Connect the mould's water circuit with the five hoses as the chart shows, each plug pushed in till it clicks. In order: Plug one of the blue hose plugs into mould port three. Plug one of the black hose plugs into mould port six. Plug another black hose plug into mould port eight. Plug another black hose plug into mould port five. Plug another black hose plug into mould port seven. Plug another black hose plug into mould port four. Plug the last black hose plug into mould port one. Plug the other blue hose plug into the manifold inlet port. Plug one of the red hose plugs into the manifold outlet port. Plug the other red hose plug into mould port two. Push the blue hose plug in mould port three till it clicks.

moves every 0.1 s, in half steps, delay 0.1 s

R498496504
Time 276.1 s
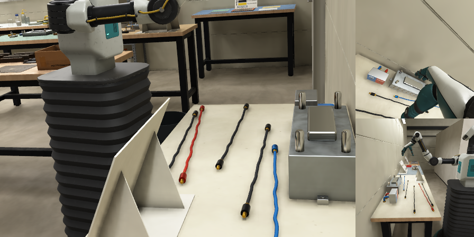C518 R551512600500600500591500458096t515488623i521606624m504606625r487607622l472604602e488527630

R498490504
R498476504e499478498
R498458504e497460500
R498444504e496448501
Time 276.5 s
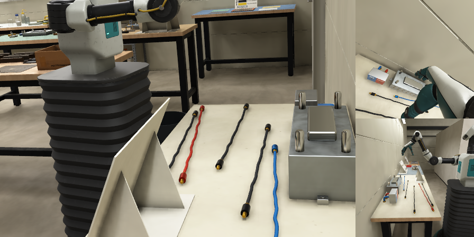C518 R551508600500600500591500458096t515488623i521606624m504606625r487607622l472604602e488523630

R498446504e497448500
R500458503e497458500
R500474503e498472501
R500488503
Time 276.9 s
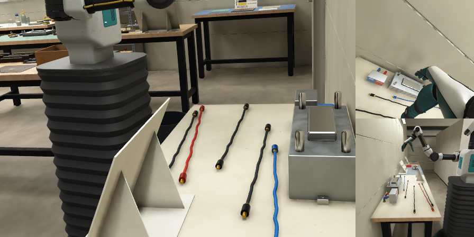C518 R550499600500600500590500457096t515488623i521606624m504606625r487607622l472604602e487514630

hold
hold
hold
R498492504
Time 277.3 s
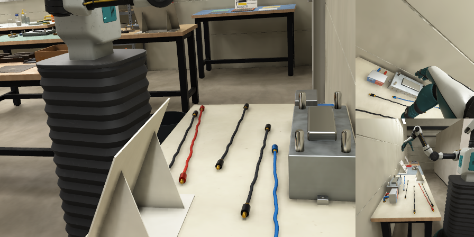C518 R551499600500600500591500458096t515488623i521606624m504606625r487607622l472604602e487514630

hold
hold
Ri501500500m501500500r500484501l500495502
Ri502500500r500456492l502471507
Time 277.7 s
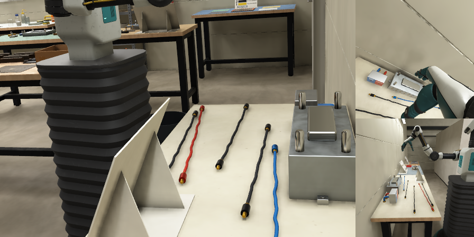C518 R551499600500600500591500458096t515488623i521606624m504606625r487606622l472604602e487514630

Rm502500500r502438465l506442491
Rr503452448l507441463
Ri501500500r502478457l505467455
Rl501493467
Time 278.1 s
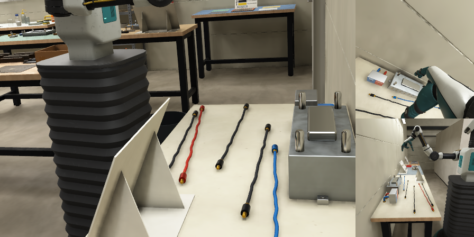C518 R551499600500600500591500457096t515488623i523606624m506606625r490540574l479537574e487514630

Rr500500495l500500489
R500498503t500503501i500496501m500496500r500501496l500500495
R495518494t500512501i500485501m500488500
R490546485502498499500m500488500
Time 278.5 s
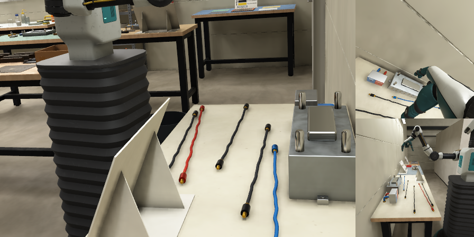C518 R550500600500600500591500458093t515492624i524599626m506602625r490540567l478539560e487515630

R486574473502498496500t500513500i500489500m500488500
R484594464502496496500t500511500i500489500m500488500
R482606458503496498500t500513500i500488500m500488500
R480612455503496498500t500514500i500489500m500488500
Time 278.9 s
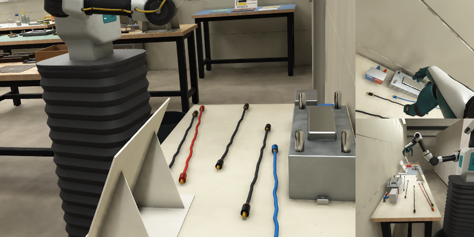C518 R548518593502600502591499460061t515508624i524583626m506585625r490540566l478539560e485532627

R480614455503496498500t500511500i500488500m500488500
R480616455503496495500t500510500i500495500m500488500
R481614456t500508500i500494500m500495500
R481616456503498498500t500502500m500496500
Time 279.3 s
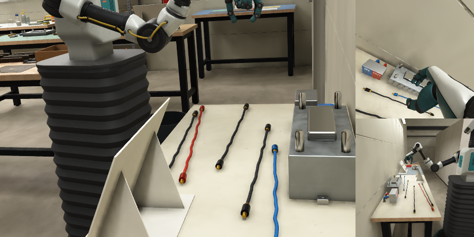C518 R544542583505600505592497462036t515521624i524573626m506572625r490540566l478539560e476552622

R481616456505496496500t500503500
R480616455505496496500t500504499i500497499m500496499r500500499l501500499
R480616452503496495500t500502500i500499500m500499500r501500500l501500500
R481616454503496495500r501500500
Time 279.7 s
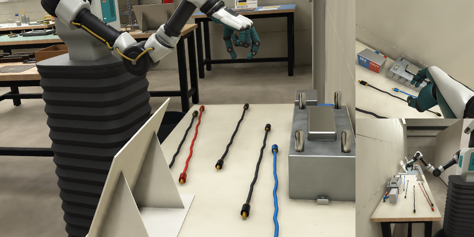C518 R541566574507599508593496464029t515525624i524569625m506569625r490540566l479539559e464566615

R480616455r500500501
R481608459502498496500r499500500
R483596462502496496500
R484586467
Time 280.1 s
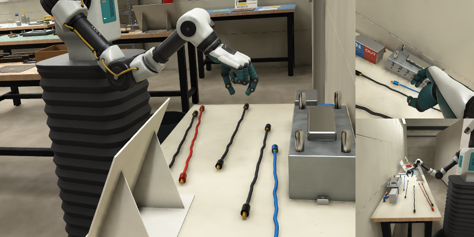C518 R537588565509599510594495466031t515524624i524569626m506570625r490540566l479539560e452575610

R489568473503498498500
R490556480
R493540485500500497500
R493534488
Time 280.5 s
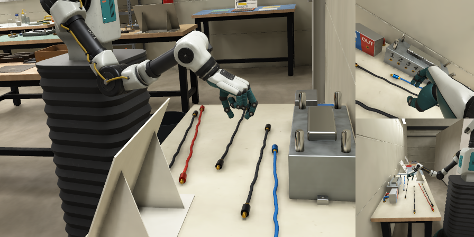C518 R535601560510599512594494467031t515524624i524569626m506570625r490540566l479539560e446577607

R495520494500498497500
hold
R498498501500500500500
hold
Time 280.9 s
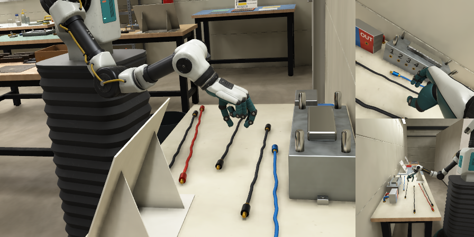C518 R535604558511599512594493468031t515524624i524569626m506570625r490540566l479539560e445578606

hold
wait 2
R498492504
R499492506
hold
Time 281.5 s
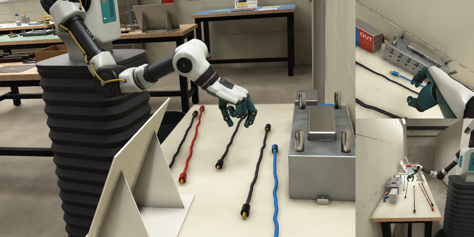C518 R535603558511599512594494468031t515524624i524569626m506570625r490540566l479539560e445578606

hold
hold
B500500501
B500496511
B500490528
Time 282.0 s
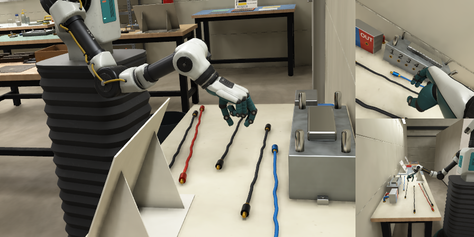C518 R535603559511599512595494468031t515524624i524569626m506570625r490540566l479539560e445578606

B501485545
B501483552
B501483549
B501488535
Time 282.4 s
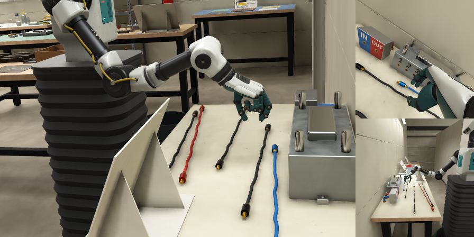C518 R549604569509599514598494482031t515524624i524569626m506570625r490540566l479539560e454578603

B500494517
R499492510
hold
hold
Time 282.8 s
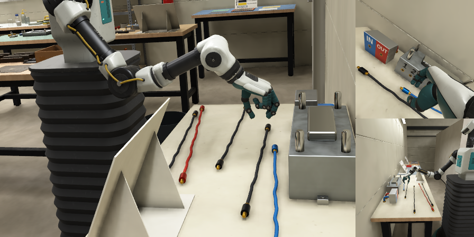C518 R552603573508599513599494485031t515524624i524569626m506570625r490540566l479539560e455578604

hold
hold
R499498498
hold
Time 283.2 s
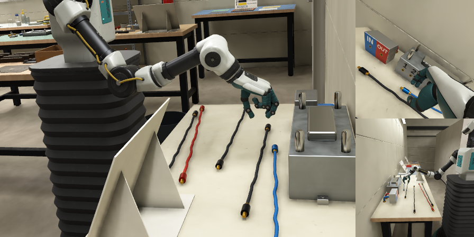C518 R552603572508599514599494485031t515524624i524569626m506570625r490540566l479539560e455578603

hold
hold
R513518495500502500500
R531542486500504500500
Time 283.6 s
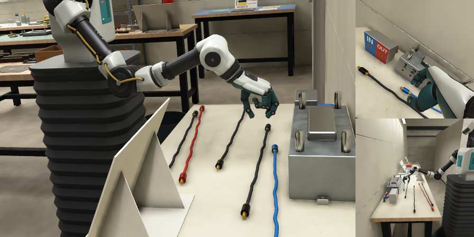C518 R552604572509599514599494484031t515524624i524569626m506570625r490540566l479539560e456577603

R542566480500504500500
R540576481500504500500
R527578488
R513570495
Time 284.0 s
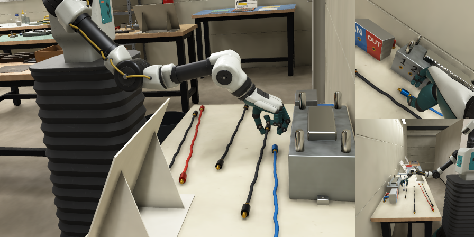C518 R560617568508599514598495482031t515524624i524569626m506570625r490540566l479539560e461573603

R504554500
R503540501m500504500
R503526501
R503516501m500505501
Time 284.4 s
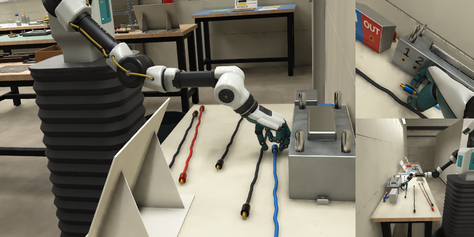C518 R560629568509599514598494482029t515524624i524569626m506567625r490540566l479539560e464571603

R504506503
R502502504m501506501
hold
Rm501506500
R504502503499500503500m500506500
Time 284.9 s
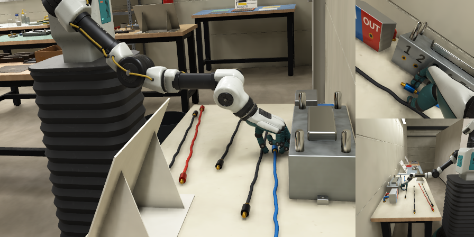C518 R560629567510599513598493481029t515524624i524569626m507568625r490540566l479539560e464571603

hold
Rm500507501
R505500504
Rt499499500m500507501
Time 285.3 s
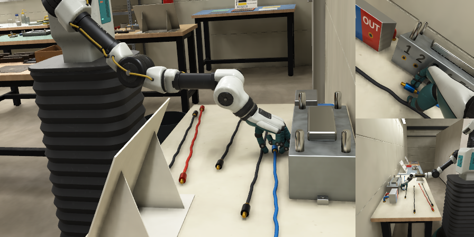C518 R560629567509599513598493481029t515525624i524569626m507569625r490540566l479539560e464571604

Rm500507501
Rt500504500i500494500m500497500
R507498501m500495500
Ri500494500
R505498502t500504500i500494500m500495500
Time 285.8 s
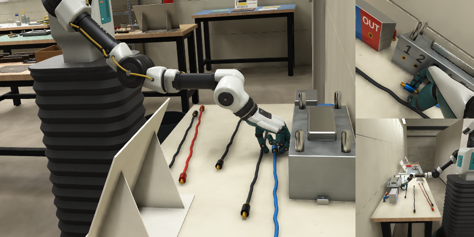C518 R560629567510599513598493481024t515527624i524565626m506566625r490540566l479539560e464570604

Rt500504500i500494499m500496500
Ri500494499m500496500
Rt500499500i500499500m500496501
Rm500496500
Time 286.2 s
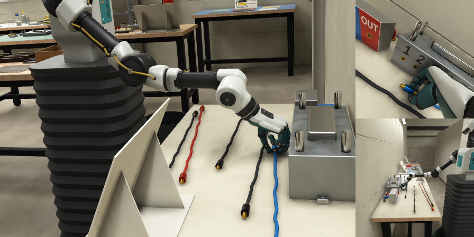C518 R561629567509599513598494481015t515529625i524560625m506559625r490540566l479539560e465569603

R495488503m500495500
R491472505t500506499i499496499m500498499
R479454507500502500500t501516496i499492497m499495497r500500497l500501498
R459448513500504500500t501517496l501500497
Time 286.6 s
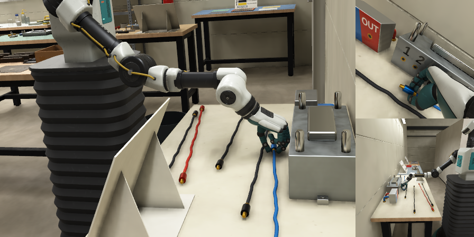C518 R561628567508599513598494481015t515528625i524559626m506556626r490540566l479539560e464570603

R441454518500508500500t502518495i499492497m499493496r500500497l501500497
R432470521500508500500t502519494i498491497m500492496r500500497l501500497
R433482520500508500500t503521493i498490497m500491495r500500497
R443490517502508499500t503524492i498488496m500489495r500500497l500500498
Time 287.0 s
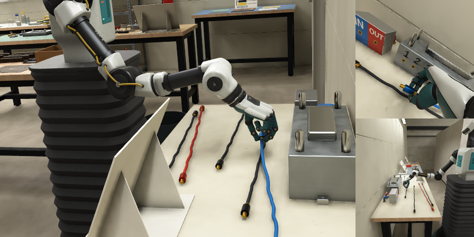C518 R549619571509599512597494477011t515531624i524558625m506556625r490540562l479539556e449583606

R455492513502506499500t503525491i498487495m499488494r500501497l500500498
R463494511500506500500l500501498
R473494510m498487494r500501497l500501498
hold
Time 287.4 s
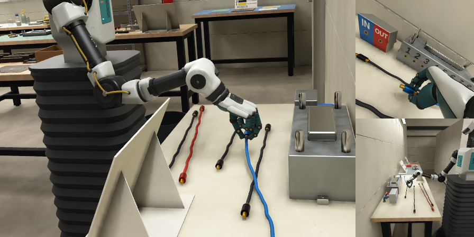C518 R541618573511599512596493472011t514531624i525558625m506556625r490541559l479540553e441587607

hold
Rt503526491r500501499l500501499
hold
hold
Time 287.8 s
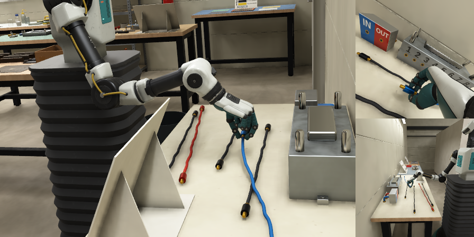C518 R540618573510599512596493472011t514531625i525557625m505556626r490541557l478541552e441587607

Rt504526490i497487495r500501499l500501499 B500506502
B499515506
B498526511
B498536516
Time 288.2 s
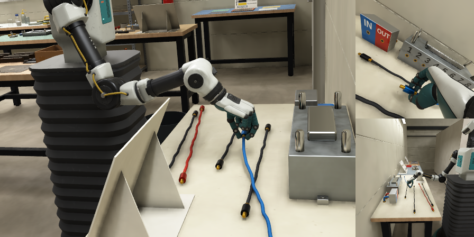C518 R542619577510599513596494473011t514531624i525557625m505556626r490542556l478542551e443587614

B497546520
B496554523
R497496504 B496558525
B496562526
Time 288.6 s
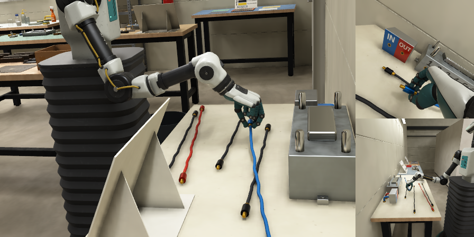C518 R551618606509599513598493479011t514531624i525558625m505556626r490542556l478542551e451587637

B495563527
B495563527
B496559525
B496554523
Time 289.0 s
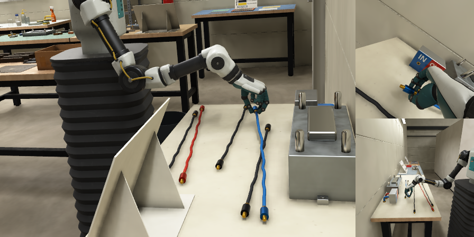C518 R560618643508599514599493487011t514531624i525558625m505556626r490542556l478542551e458587665

B497548521
B497540517
B498531513
B499520508
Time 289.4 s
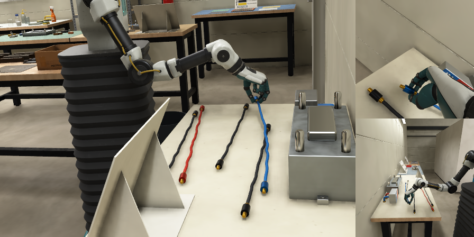C518 R565618668508599514599493492011t514531624i525558625m505556626r490542556l478542551e461587681

B500508504
hold
hold
hold
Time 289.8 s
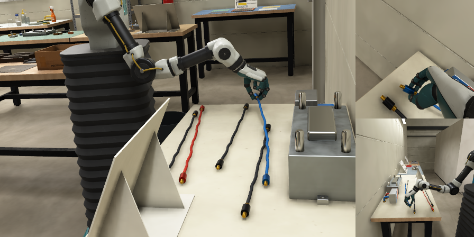C518 R566618675507599514600493493011t514531624i525558625m505556626r490542556l478542551e462587686

hold
hold
hold
hold
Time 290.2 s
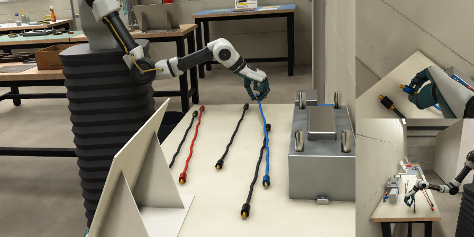C518 R566618675508599514600493493011t514531624i525558625m505556626r490542556l478542551e462587687

hold
R498496501
hold
hold
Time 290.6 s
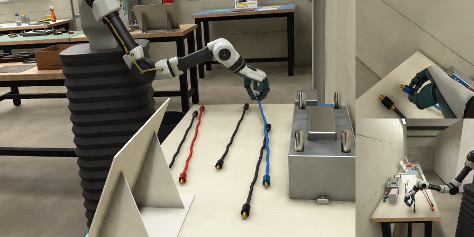C518 R566618675507599514600493493011t514531624i525558625m505556626r490542556l478542551e462587687

R514508506500512500500
R529522508500520500500
R530532512500518500500
R520534513500512500500
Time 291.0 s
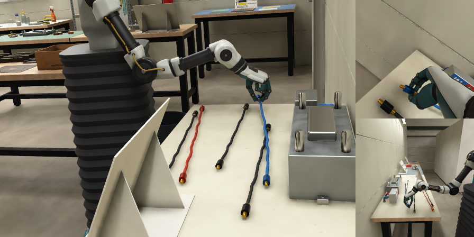C518 R569621675508599514599494487011t514531624i525558625m505556626r490542556l478542551e464587689

R510530514
R503522512
R500514508
R500512506
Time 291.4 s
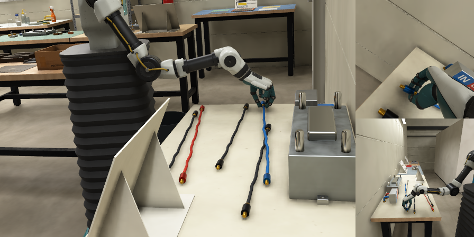C518 R572628677509599514598494481011t514531624i525558625m505556626r490542556l478542551e466586693

hold
R501500504
hold
hold
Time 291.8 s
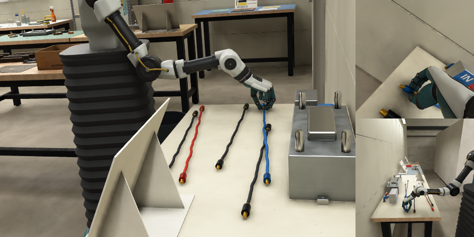C518 R573629678509599514598494481011t514531624i525558625m505556626r490542556l478542551e467586694

hold
Rt503523492i497489496m500489495l500500501
Rt502512496i498497498m501498497r500499504l501498502
Rt501500499i500506500m501508499r500498508l501499505
Rt501495500i500509500m501512500r500498508l501498504
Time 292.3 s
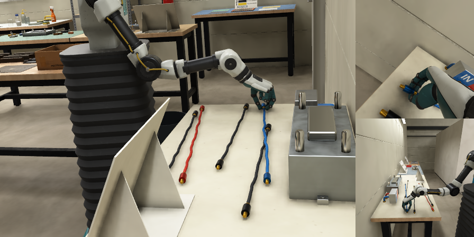C518 R573629678509599514598494481012t514531624i524559625m506557625r490542558l478541552e467586694

Rt501494500i500509500m501511500l500499503
Rt500494501m500506501
Rt500498500i500502500m500501500r500500502l500500502
hold
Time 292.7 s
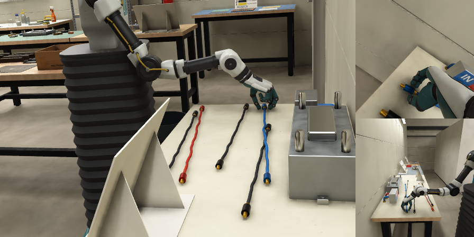C518 R573629678509599514598494481029t515525624i524569625m506569625r490540565l478540556e467586694

R497486503i500499500
R497468503l500500502
R498444501
R498424501
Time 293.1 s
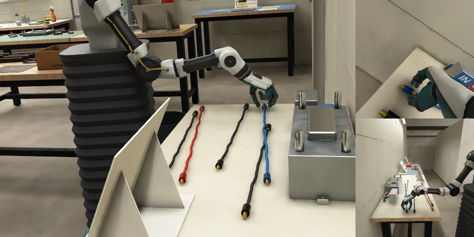C518 R572624678509599514598494481027t515526624i524568625m506568625r490540566l478540559e467586694

R493410490498500501500
R481406470494500502500
R465418441492502502500
R452442418490502503500l501499500
